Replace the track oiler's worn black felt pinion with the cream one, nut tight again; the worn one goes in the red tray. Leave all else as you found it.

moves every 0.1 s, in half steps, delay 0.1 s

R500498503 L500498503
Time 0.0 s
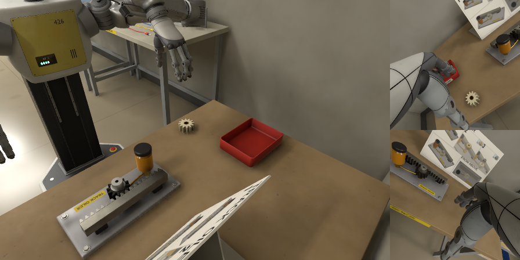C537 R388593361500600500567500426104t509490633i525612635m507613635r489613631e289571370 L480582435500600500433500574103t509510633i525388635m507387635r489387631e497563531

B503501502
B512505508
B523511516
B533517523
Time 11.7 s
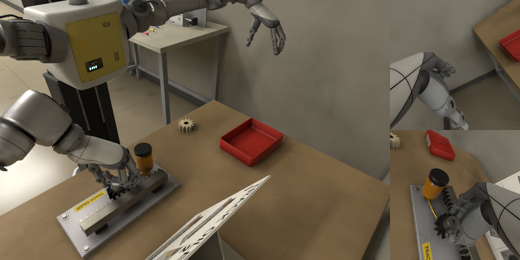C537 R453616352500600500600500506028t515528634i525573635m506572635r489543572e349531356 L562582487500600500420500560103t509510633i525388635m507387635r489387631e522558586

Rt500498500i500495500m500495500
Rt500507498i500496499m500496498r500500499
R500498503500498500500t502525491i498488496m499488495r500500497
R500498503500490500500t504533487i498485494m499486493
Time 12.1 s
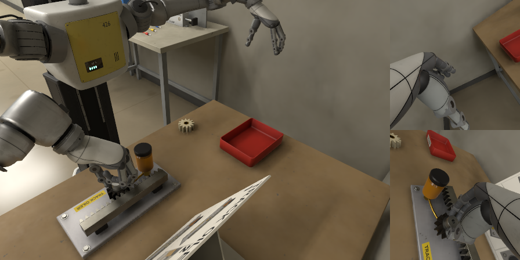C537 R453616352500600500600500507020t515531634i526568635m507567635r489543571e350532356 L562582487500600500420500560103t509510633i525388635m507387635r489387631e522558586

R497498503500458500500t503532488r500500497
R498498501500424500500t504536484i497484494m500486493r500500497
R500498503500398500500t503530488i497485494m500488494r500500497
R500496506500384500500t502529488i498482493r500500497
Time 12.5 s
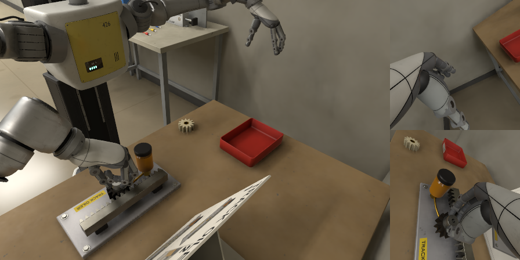C537 R453617352500600500591500542017t516534633i525569635m506565634r489543567e353539353 L562582486500600500420500560103t509510633i525388635m507387635r489387631e522558586

R498496507500376500500t503531487i498480493m500487494r500501497e602530481
R498496507500374500500t503533485i498479492m500486493r500501497
R497496505500372500500t503532486i497480493r500501497
R497496505500374503500t502531487i497481494m500487494
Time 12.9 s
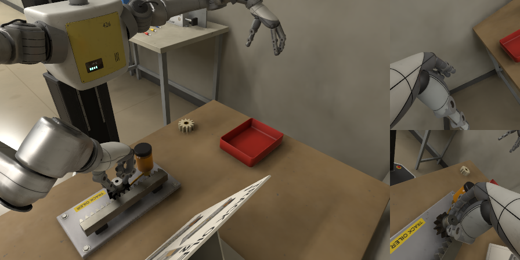C537 R453617352501600500526500597017t516534633i526569635m507565634r489544563e374545350 L563582486500600500420500560103t509510633i525388635m507387635r489387631e522558586

R495496504498374504500t502530488i497482494m499488495r500501498e622504514
R494496502497376503500t502528489i497483494m499489495
R494496502497376503500t502526489i497485494m499490495r500502499
R494496500497374503500t501524491i497486495m500492496
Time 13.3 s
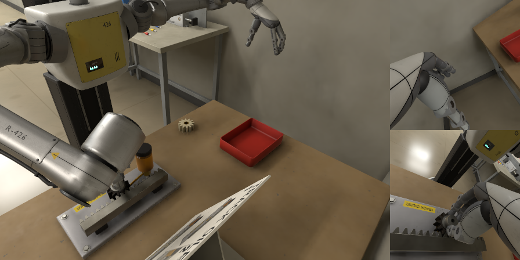C537 R453616353502600501441500581017t516533633i526568635m506564634r489546561e393545353 L562582487500600500420500560103t509510633i525388635m507387635r489387631e522557586

R494496500496374501500t501524491m500493496e559456529
R496496498496374501500t501526490i498485495m500492496e542440530
R496494498496376501500t502527489i498484494m500491495
R497494497498376501500t502528489
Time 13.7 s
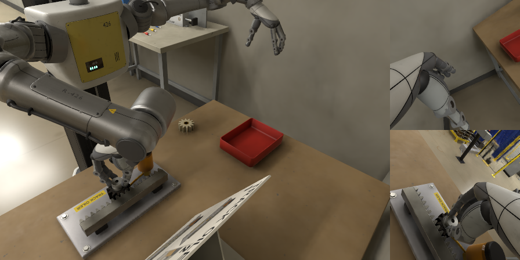C537 R453616353501600501400501504017t516533633i525569635m506565634r489547560e400535358 L562582487500600500420500560103t509510633i525388635m507387635r489387631e522557586

R497494497498376501500t502529488i498483494m500490495e482458510
R497494497497376500500t502530488m500489495
R500494497499374498500t502530488i497482494
R500494497500376500500t502530488
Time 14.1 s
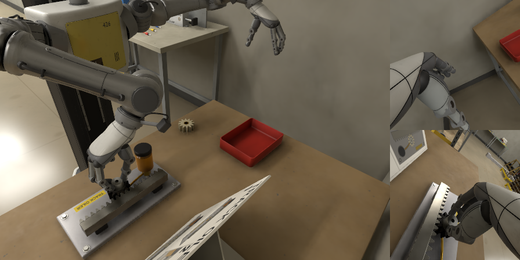C537 R452616353500600500435500424017t516534633i526569635m506565634r489547560e392527358 L562582487500600500420500560103t509510633i525388635m507387635r489387631e522558586

R500494497499376498500t501529488
R502494499500376497500t501528489i498483494m500490496
R503494500502376499500t501528489i498484494
R503494500502378499500t501527490m500491496
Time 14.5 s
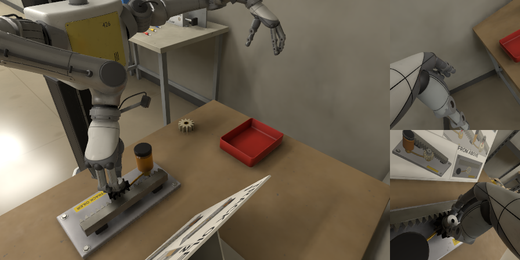C537 R452616353499600500518500402017t516533633i526568635m507565634r489547560e370526356 L562582486500600500420500560103t509510633i525388635m507387635r489387631e522558585

R503494503500386497500t501526490e392516500
R501494504502398496500t501526490i498485495
R502492506503418497500t500525491m499492496
R502492506500454497500t500525491
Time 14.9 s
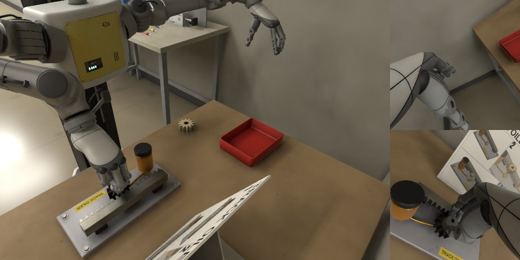C537 R452616352499600500582501443017t516533633i526568635m507565634r489547560e352530356 L562582486500600500420500560103t509510633i525388635m507387635r489387631e522558586

R502492506500484497500t500525491m500492496
Rt500525491i497486495
Rt500525491m500493497
R501494507t500517495i499491497m500495498
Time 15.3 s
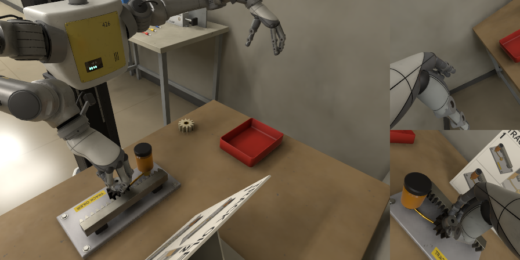C537 R453616352500600500589500454017t516533634i525568635m506565634r489547560e350531356 L562582486500600500420500560103t509510633i525388635m507387635r489387631e522558586

Rt500504499i500498499m500499499
R501494507500512500500t500499500i501500500m500501500
R501494507501538502500i500501500
R500498506501568502500
R500500503500598500500t500500499i500501500m500500499e588476498
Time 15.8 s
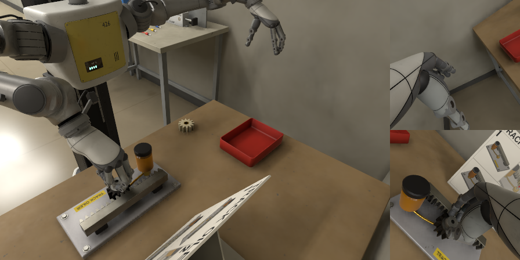C537 R453615353500600500580500440022t515530634i526569635m506568635r489547560e354529356 L562582487500600500420500560103t509510633i525388635m507387635r489387631e522558586

R500500503498618501500t500497500i500504500m500502499
R498498501498628501500t499495500i500505500m500505499r500498504
R498498501497628503500t499497501m500505500r500497507e638492508
R497500500498628504500m500504500r500497507
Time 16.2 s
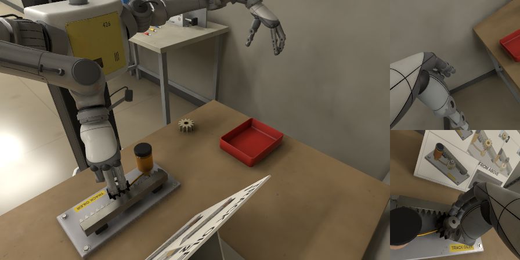C537 R453615353502600502511501401030t515527634i526574635m506572634r489545563e377526356 L562582487500600500420500560103t509510633i525388635m507387635r489387631e522558586

R496500501498628504500m500502501r500499506
R496500501498628504500m500500501r500500504e598528510
R496500501498628504500
R496500501500628503500
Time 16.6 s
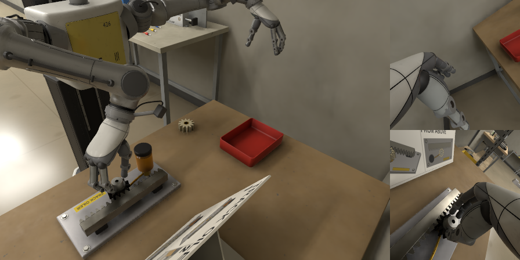C537 R453616353501600500430501429032t515526634i526575635m506575636r489544570e396530358 L562582487500600500420500560103t509510633i525388635m507387635r489387631e522558586

R496500501500628503500r500500501e544542499
R496500501500626503500e533528501
R496500501501626502500
R494500500501628502500e491534487
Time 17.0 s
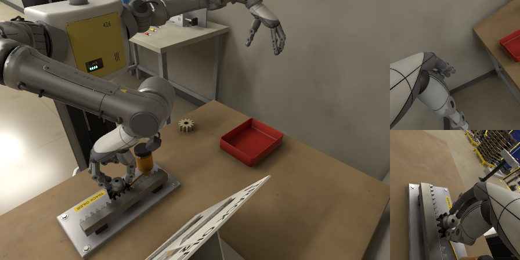C537 R453616353501600500401501511032t515526634i526575635m506575636r489544571e401536358 L562582487500600500420500560103t509510633i525388635m507387635r489387631e522558586

R493500498501628502500
R494498500501626502500
R494498500503626500500
R494500500503626500500
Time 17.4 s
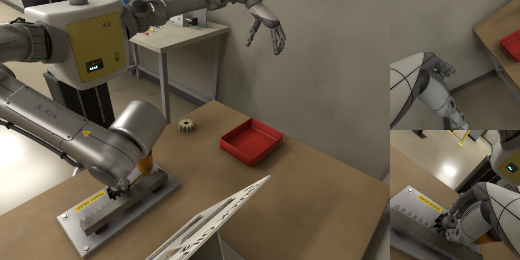C537 R453616353500600499446501584032t515526634i526575635m506575636r489544571e390542353 L562582487500600500420500560103t509510633i525388635m507387635r489387631e522558586

R493500501502626499500
R494498502502628499500
R494496502502628499500
R495498504503626497500
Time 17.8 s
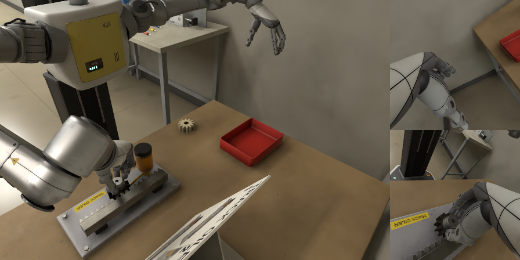C537 R453616352499600498532502595032t515526634i526575635m506575636r489544571e368541351 L562582487500600500420500560103t509510633i525388635m507387635r489387631e522558586

R495498504503624497500e404472517
R495498504503620497500
R497498505503604497500
R497498505502562496500
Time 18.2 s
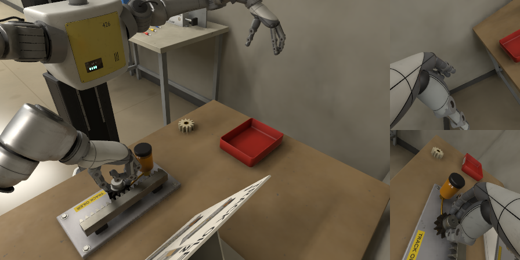C537 R453616352499600499593501537032t515526634i526575635m506575636r489544571e351534355 L562582487500600500420500560103t509510633i525388635m507387635r489387631e522558586

R498498504
hold
hold
hold
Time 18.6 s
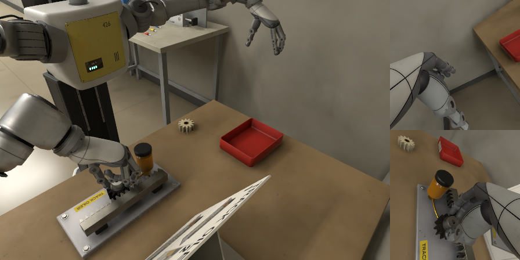C537 R453616353500600500598500521032t515526634i526575635m506575636r489544571e350533356 L562582486500600500420500560103t509510633i525388635m507387635r489387631e522558585

hold
hold
R497498503
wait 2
Rt500502500m500499500
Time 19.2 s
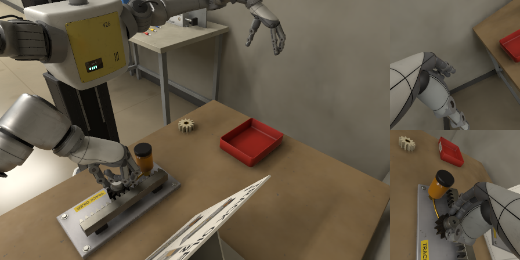C537 R453616353500600500598500521032t515526634i526575635m506575636r489544571e350533356 L562582487500600500420500560103t509510633i525388635m507387635r489387631e522558586

Rt501505500i500496500m500495500
Rt501506500i500495500m500494500
R500500503501498502500t501505500i500495500m500494500e503512495
Rt500500499i500495500m500495500
R498500501500490500500t500502499i500498500m500499499
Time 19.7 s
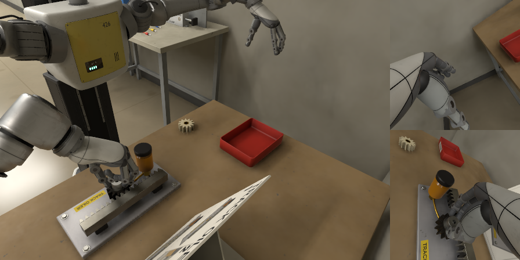C537 R453616353500600500598500521023t515530635i526569635m506569636r489544571e350534355 L562582487500600500420500560103t509510633i525388635m507387635r489387631e522558586

R498498501500460500500t502519494i499493497m500492496r500500498
R498498501500426500500t504535487i497486495m499485493r500500497
R498498501500398500500t506543479i497480492m499479489r500500497
R500496503500382500500t505543479r500500497
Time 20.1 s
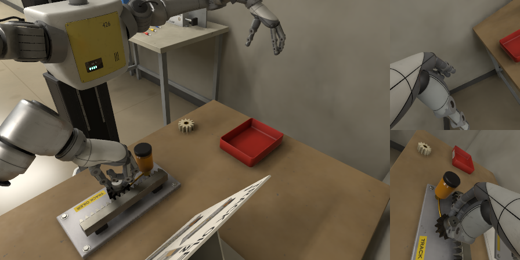C537 R452616353500600500584500554017t516534634i526567635m505568635r489544569e356540352 L562582486500600500420500560103t509510633i525388635m507387635r489387631e522558586

R503496503500376500500t505540481r500500497e613526485
R501496504500374500500t504538482i496484493m501480490r500500497
R502496506498374501500t503534485i496487495m501482492r500501497
R502496506498376501500t503531487i496489496m501484493r500501497e625502511
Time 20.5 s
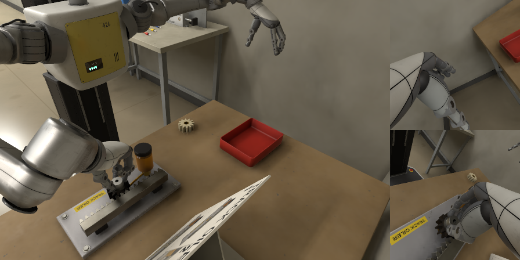C537 R452616352501600500511500599016t516534634i527565634m506568635r489544565e377545350 L562582486500600500420500560103t509510633i525388635m507387635r489387631e522558586

R501496507498376501500t502528489i497490496m500486494r500501497
R501496507497374503500t502526490i497491496m500487494r500501497
R501496507497374503500t502525491i498491497e586480527
R501496507497374503500t501524492i498492498m501488495r500501498
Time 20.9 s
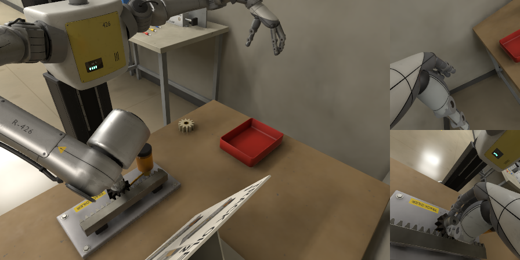C537 R453616352502600501430500572017t516533634i526566634m506567635r489545561e395542354 L562582486500600500420500560103t509510633i525388635m507387635r489387631e522557586

R498494507497374503500t502526491i498491497m501487494r500501499
R498494507497374503500t502526491
R498494507496374501500t502526491e506458516
R497494505497374500500t501526491
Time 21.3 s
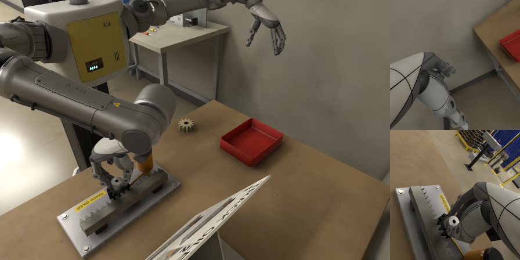C537 R453616352500600501400500491017t516533634i527566635m507568635r489546560e400534358 L562582487500600500420500560103t509510633i525388635m507387635r489387631e522557586

R495494504498374501500t501525491i497490497m499486494
R495494504498374501500t501525491e453462501
R495496504499374498500t501525491
R494494502499374498500t501524491i497489496
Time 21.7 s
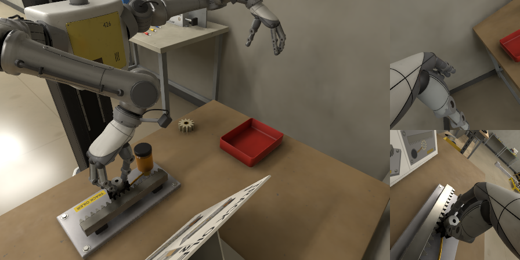C537 R453616353500600501446500416017t516534634i526567635m506569636r489546560e390527358 L563582487500600500420500560103t509510633i525388635m507387635r489387631e522557586

R496494501499374498500t501524491
R496494501499374498500t501523491
R496494501500374497500t501524491m501485493
R496494498502376499500t501524491
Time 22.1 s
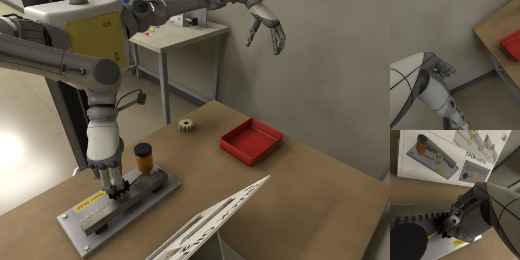C537 R453616353499600500531500405017t516535634i526567635m505569636r489546560e366527356 L562582487500600500420500560103t509510633i525388635m507387635r489387631e522557586

R497494500500388497500t501525491i498488496
R497494500502402496500t501525491m500484493
R497494500502432496500t500525491
R500494500500468494500t500524491e481504503
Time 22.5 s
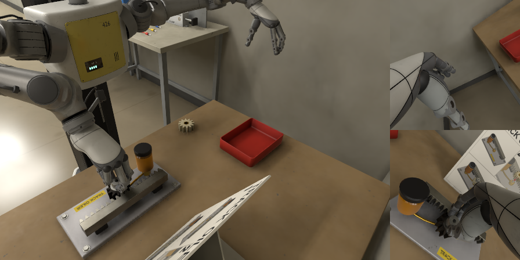C537 R453616353498600500588502452017t516534634i527567635m506569636r489546560e350532356 L562582486500600500420500560103t509510633i525388635m507387635r489387631e522558586

Rt500524491i497489496
Rt500524491m500485493
Rt500523492i497490497m500486494 L498498501
R500494500500502500500t500511497i499495499m500493498
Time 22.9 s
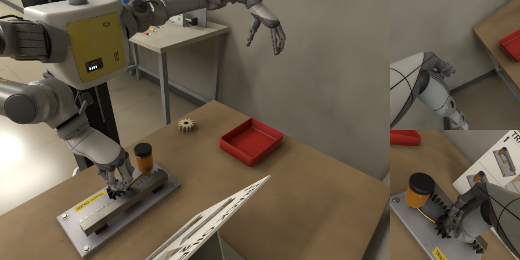C537 R453616353500600500591500459017t516534634i526567635m506568635r489546560e349532356 L562582487500600500420500560103t509510633i525388635m507387635r489387631e522558586

Rt500501500i501500500m500500501
R498494501500520500500t500499500m500501500
R498496501500546500500i500501500
R498498501500576500500t500500499i499501499m500501499
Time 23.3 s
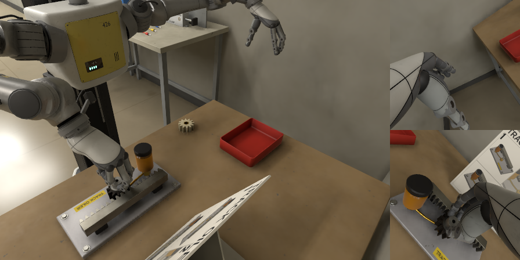C537 R453615353500600501584501446022t515531634i528568635m506570636r489546560e352530356 L562582486500600500420500560103t509510633i525388635m507387635r489387631e522558586

R498498501500602500500t500500499i499501499m500501499
R501498502498616501500t499496500i499505500m500505500r500499501e616478498
R501498502497622503500t499495500i499507501m500505500r500498505
R500498503497626503500t499496500r500499506
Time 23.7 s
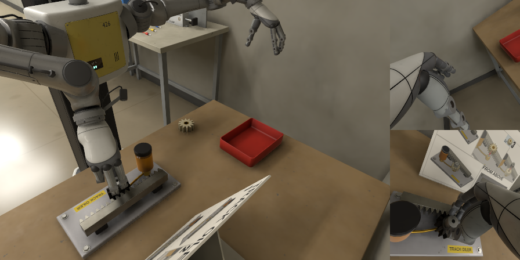C537 R453615353501600501522501402030t515528634i526574635m506574636r489545562e371527356 L562582487500600500420500560103t509510633i525388635m507387635r489387631e522558585

R498500504497628503500i499501500m501500499r500499506e630504510
R497500503498626504500i500499500m501499500r500499506
R498500501500626503500
R498500501500624503500r500499503e577534507
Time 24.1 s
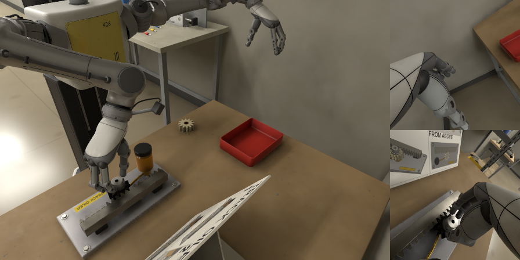C537 R453615353501600500437501423032t515526634i526575635m507575635r489544570e392529357 L562582487500600500420500560103t509510633i525388635m507387635r489387631e522558586

R498502501501624502500
R496502501501626502500r500500501e548526507
R496502501501626502500
R498498501501626502500e509534492
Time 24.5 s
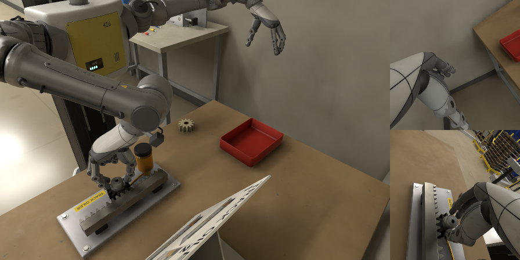C537 R453615353500600499400500501032t515526634i526575635m507575636r489543571e401535358 L562582487500600500420500560103t509510633i525388635m507387635r489387631e522558586

R497500500502624499500
R496500498502624499500
R496500498502626499500e446528477
R497500500502626499500
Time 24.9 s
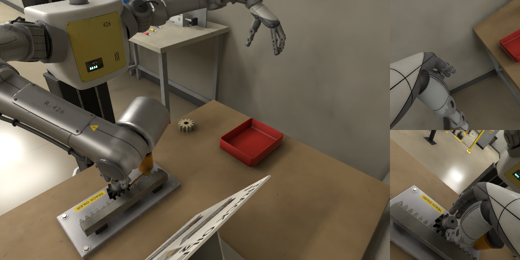C537 R453616353499600499437500578032t515526634i526575635m507575636r489543571e394541354 L562582487500600500420500560103t509510633i525388635m507387635r489387631e522558586

R497500500500626497500
R496500501502626496500
R497498500502628496500
R497498500502628496500
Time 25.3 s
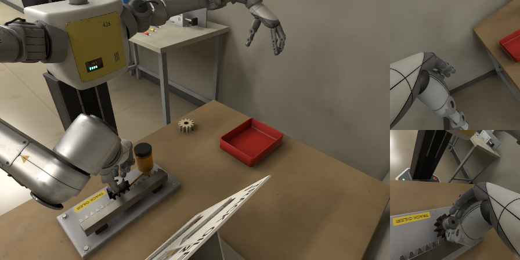C537 R453616353499600499521502598032t515526634i526575635m507575636r489543571e374542351 L562582487500600500420500560103t509510633i525388635m507387635r489387631e522558586

R497498500502628496500
R496498501502622496500
R497498503502616496500
R500496503500588494500e453466519
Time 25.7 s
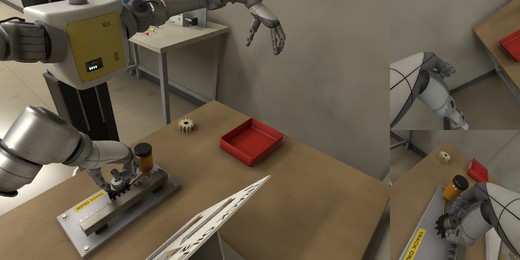C537 R453616353498600500588502547032t515526634i526575635m507574636r489543571e353537353 L562582487500600500420500560103t509510633i525388635m507387635r489387631e522558586

R500496503500544494500
R498496501500512497500
hold
hold
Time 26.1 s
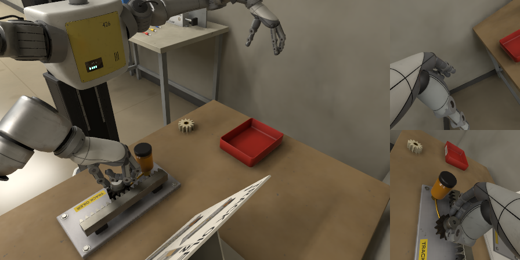C537 R453616353500600500596500529032t515526634i526575635m507574636r489543571e350534355 L562582486500600500420500560103t509510633i525388635m507387635r489387631e522558585

Rt500502500i500497500m500496500
Rt501506501i500495500m500494500
Rt501509501i500495500m500494500
Rt501504500i500495500m500494500
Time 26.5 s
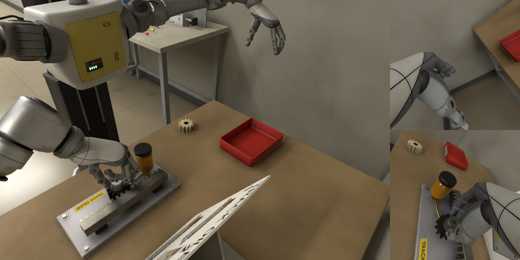C537 R453616353500600500596500529023t515531635i526570635m507570636r489543571e350534355 L562582487500600500420500560103t509510633i525388635m507387635r489387631e522558586

R498500501498498501500t500500499i500495500m500499499
R498500501498490501500t502518494i499493498m499491496r500500498
R498500501500462500500t504533488i497487495m499485493r500500497
R498498501500430500500t503531488r500500497
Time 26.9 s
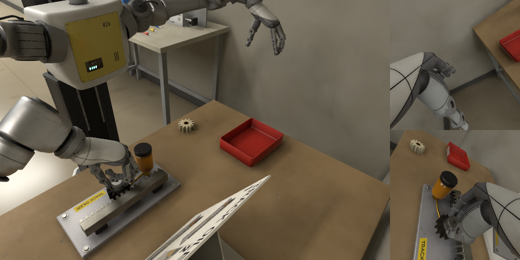C537 R453616353500600500592500540018t516533634i526566635m506568635r489543570e352536354 L562582487500600500420500560103t509510633i525388635m507387635r489387631e522558586

R500498500500402500500t503529489i498489496r500500497
R501498502500384500500t503531488i498487495m499484493r500500497
R501498502500378500500t503533486i498485494m499483492r500500497
R503496503500376500500t503533486r500501497e622518495
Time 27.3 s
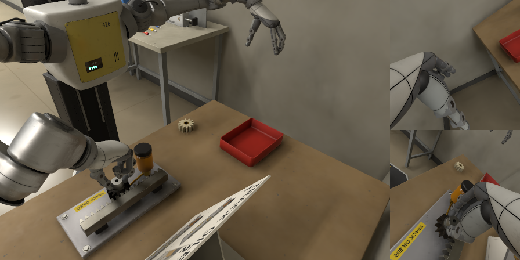C537 R452616352501600500539500592017t516534634i526567635m505568635r489543566e367542351 L562582486500600500420500560103t509510633i525388635m507387635r489387631e522558586

R501496504498376501500t503531487i498487495m501484493r500501497
R501496504500376503500t502530488i497488496m501485493r500501497
R501496504498374504500t502529489i497489497r500501497
R501496504497374503500t502528490i498490497m499486494e597488525
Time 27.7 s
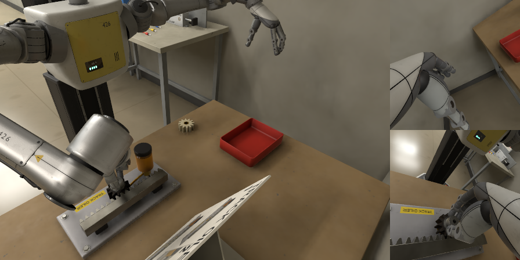C537 R453616352501600501454500589017t516534634i526566635m507568635r489545562e389544352 L562582486500600500420500560103t509510633i525388635m507387635r489387631e522558586

R500496506498374501500t502527490r500501499
R500496506498376501500t501525491m500487495r500501499
R500496506497376503500t501524491i498492497m501488495
R498496504497376503500t501523492m500489495e523460520
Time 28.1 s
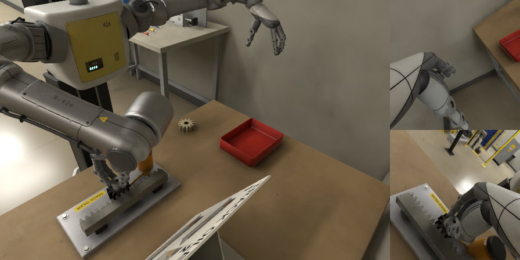C537 R453616352501600501402501520017t516533634i526566635m507568635r489546560e399539356 L562582486500600500420500560103t509510633i525388635m507387635r489387631e522558586

R498496504498374501500t501523492
R497496503498374501500t501523492
R495494504497376500500t501524492i498490497m500487495e467460505
R494494502497376500500t501526490i498489496m500486494
